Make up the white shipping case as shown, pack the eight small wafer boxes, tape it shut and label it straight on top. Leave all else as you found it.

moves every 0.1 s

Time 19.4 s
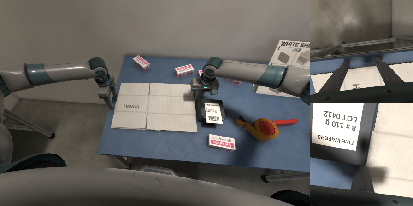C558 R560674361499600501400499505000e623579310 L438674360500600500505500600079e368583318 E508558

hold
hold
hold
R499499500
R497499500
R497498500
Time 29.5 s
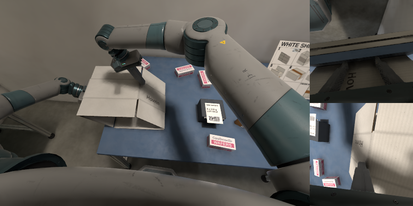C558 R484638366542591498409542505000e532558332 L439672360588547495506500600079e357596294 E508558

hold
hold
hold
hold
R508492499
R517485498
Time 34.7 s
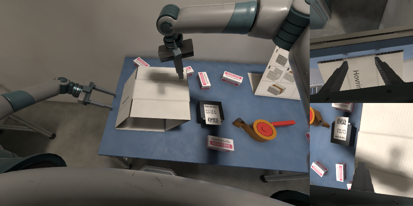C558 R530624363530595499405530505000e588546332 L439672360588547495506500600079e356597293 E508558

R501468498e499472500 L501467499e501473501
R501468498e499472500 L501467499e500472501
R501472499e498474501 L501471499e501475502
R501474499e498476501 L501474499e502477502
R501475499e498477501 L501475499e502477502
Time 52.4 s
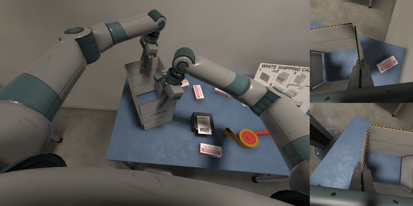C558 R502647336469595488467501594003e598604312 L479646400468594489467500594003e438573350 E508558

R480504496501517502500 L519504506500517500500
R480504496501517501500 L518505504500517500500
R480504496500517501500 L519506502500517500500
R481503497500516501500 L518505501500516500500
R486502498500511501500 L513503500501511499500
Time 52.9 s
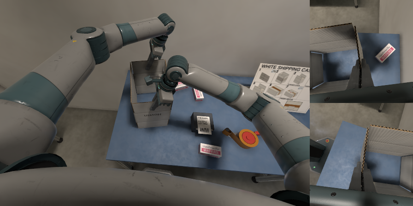C558 R494649335467594497491500600003e593610311 L488649403466594497491500600003e447573350 E508558

L507501499501506499500
hold
R499498499501500501500
hold
hold
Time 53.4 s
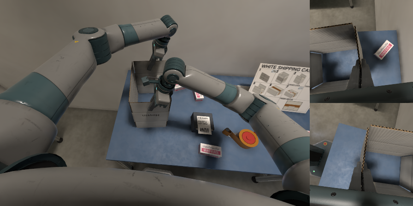C558 R492650334467594499496500600003e592611310 L489650403465594499496500600003e447573349 E508558

hold
R499501499 L500501498
R499502499 L500502498
R499504499 L500504498
R499504499 L500503499
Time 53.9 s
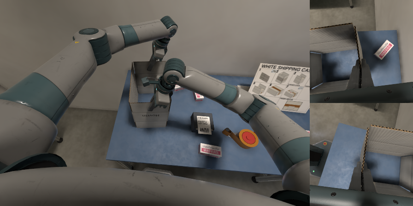C558 R492651334467594499496500600003e592611310 L489651403465594499496499600003e447574349 E508558

R500504499 L500503499
R500504499 L500503498
L500502498
hold
hold
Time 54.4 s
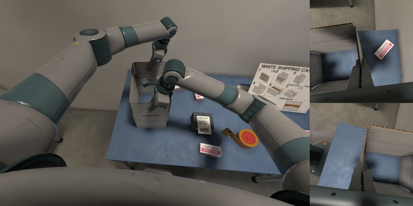C558 R492651335467594499496499600003e592612310 L489652403466594500496499600003e447574350 E508558

R499503499500500501521
hold
hold
hold
hold
hold
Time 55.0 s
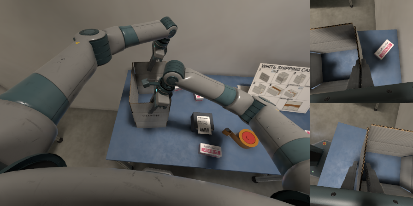C558 R492652335466594499496499600024e592613310 L489652403466594499496499600003e447574349 E508558

R503488499
R507478499
R510469499
R510468498500499499503
R507468498500495499500
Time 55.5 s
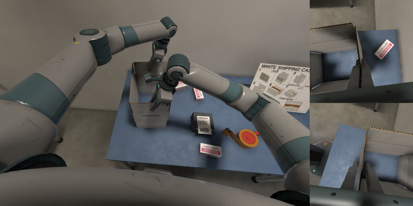C558 R494646335466594500496499600024e594609311 L489652403466594499496499600003e447574349 E508558

R503468497501490498493
R501468496502486497500
R501470496503484497490
R501477495503482497500
R500487493504479496497
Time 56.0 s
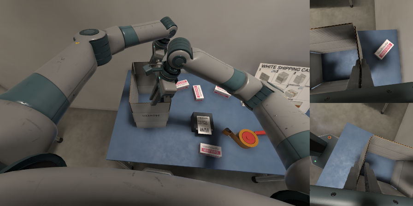C558 R496632334470595497478496597017e592600318 L489652403466594499496499600003e448574349 E508558

R499495491504478496500
R499498490504477496497
R499499490504477496500
R499499491504477496500
R499499492504477496500e495481512
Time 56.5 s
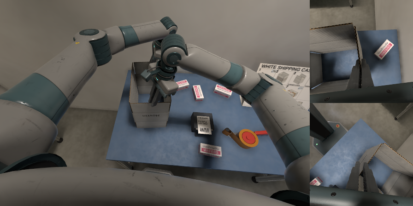C558 R495631331476597494450493586011e589595321 L489652403466594499496499600003e447574349 E508558

R499500492504477496497e497474514
R499499492504477496504
R498499491504477496500
R499502493504477496500
R499505496504476496500
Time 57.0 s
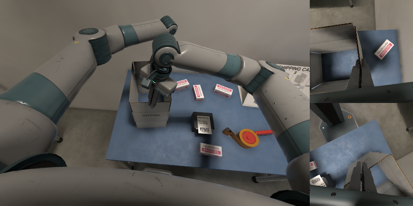C558 R495630327485599493422492562005e586586326 L489651403466594499496499600003e447574349 E508558

R499507498504476496500
R499508499504476496495
R498508500504476496500
R498508500505476496500
R498508500505476496500
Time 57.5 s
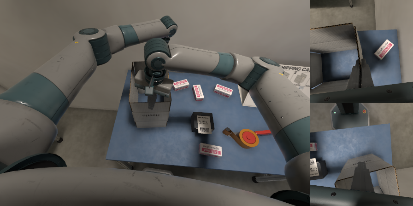C558 R494633327493600495405495531000e582584328 L489651403466594499496499600003e447574349 E508558

R498508499505476496500
R498509500504476496500
R499508500504477496500
R500506500503484497500
R500503499
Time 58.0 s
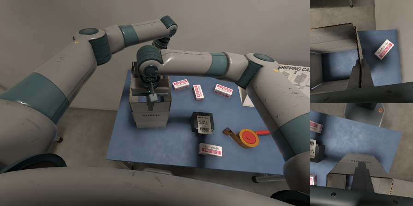C558 R494637327499600500400499499000e578582329 L489651403466594499496499600003e447574349 E508558

hold
hold
hold
R499504506
R499509514
R499509521
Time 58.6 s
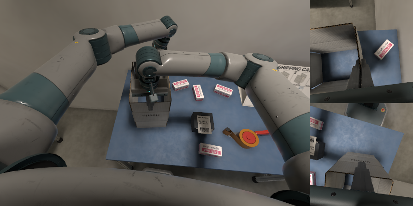C558 R494638329500600500400500496000e577582329 L489651403466594499496499600003e447574349 E508558

R499506523
R499504524e500494501
R499504524
R499507525
R499510525
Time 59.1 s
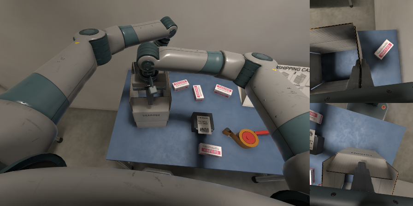C558 R493642339500600500400500496000e577582330 L489651403466594500496499600003e447574349 E508558

R500513525
R501516524
R500519522
R500522519
R499525516
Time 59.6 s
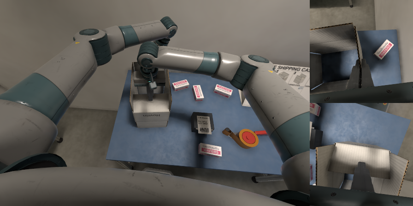C558 R493649349500600500400500496000e575584329 L489651403466594500496499600003e447574349 E508558

R499527512
R499527509
R499526506
R499525503
R499523502
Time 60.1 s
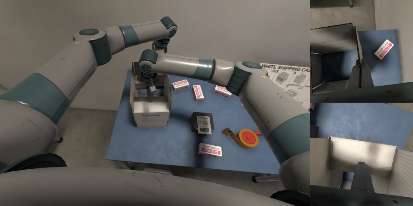C558 R493660353500600500400500496000e574589328 L489651403466594499496499600003e447574349 E508558

R500517500
R500509500
hold
hold
hold
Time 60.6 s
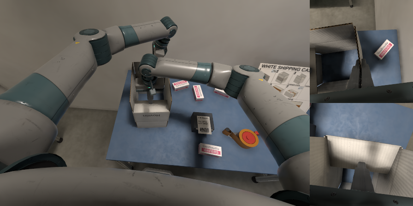C558 R492664353500600500400500496000e573591327 L489651403466594499496499600003e448574349 E508558

R501491498
R501481498
R501472496e504484506
R501467493
R501466489
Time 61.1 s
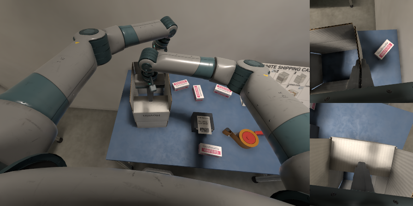C558 R493655352500600501400500497000e574587328 L489651403466594499496499600003e447574349 E508558

R501467485
R502471481
R503476480
R503484484
hold
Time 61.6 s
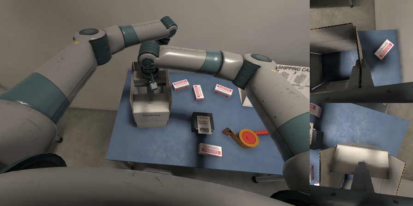C558 R494645346499600501400499497000e577582329 L489651403466594499496499600003e447574349 E508558

hold
hold
hold
R499509507
R498518514
R499527518
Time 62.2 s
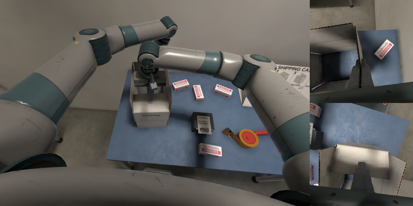C558 R493647347500600500400500496000e576583329 L489651403466594499496499600003e447574349 E508558

R500529516
R501531512
R501531508
R500530505
R500528503e496512496
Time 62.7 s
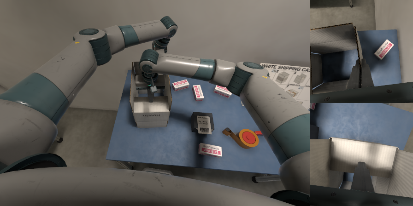C558 R493660352500600500400500496000e575589327 L489651403466594499496499600003e447574349 E508558

R500526499
R500524496
R500522493
R500520490
R501518487
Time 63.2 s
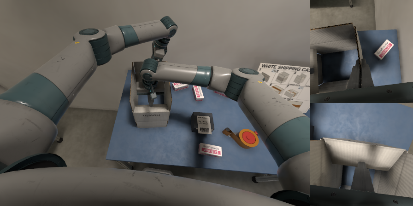C558 R493669351500600500400500497000e574594325 L489651403466594499496499600003e447574349 E508558

R500514487
R500509490
hold
hold
hold
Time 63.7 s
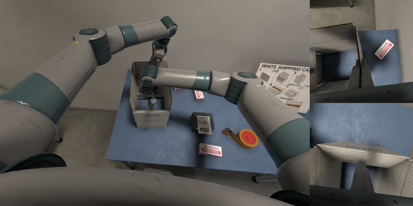C558 R493673348500600501400500497000e575597324 L489651403466594499496499600003e447574349 E508558

hold
R500492504
R500485510
R499477514
R498473512
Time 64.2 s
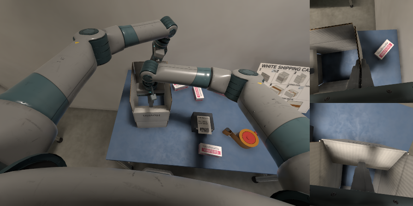C558 R493668351500600501400500496000e574594325 L489651403466594499496499600003e447574349 E508558

R499472507
R500472502e500483507
R500471498
R500469495
R500469491
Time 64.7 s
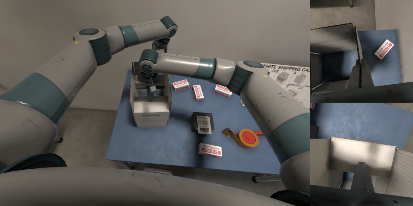C558 R493658352500600501400500496000e574588328 L489651403466594499496499600003e447574349 E508558

R501471489
R501479491
hold
hold
hold
hold
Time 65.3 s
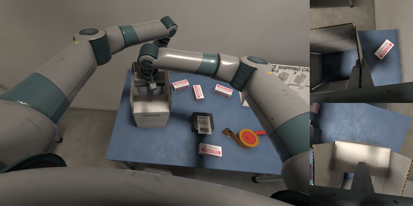C558 R493650349500600500400500496000e575585329 L489651403466594499496499600003e447574349 E508558

R501510494 L500501498499500500514
R502520490 L501500498499500500521
R502525486
R501521486 L502496498
R500512490 L504488498
